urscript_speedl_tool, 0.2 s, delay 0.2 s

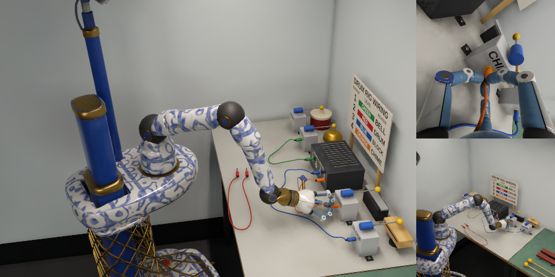R 384 1143 1318, 92 37 10, 28 -45 -85, 9, tips 0 -13 132, 10 6 131, -11 6 133. Base. Camera 1188, -3 53 85, 100 6 0

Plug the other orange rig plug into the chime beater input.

speedl(in_tool([0.003, 0.006, -0.010, 0.00, -0.02, -0.01]), a=5)
rq_move(224)
set_thumb([0.000, -0.016, -0.001])
set_index([0.016, 0.009, -0.002])
set_middle([-0.020, 0.009, -0.003])
set_base([0.000, 0.000, 0.00])
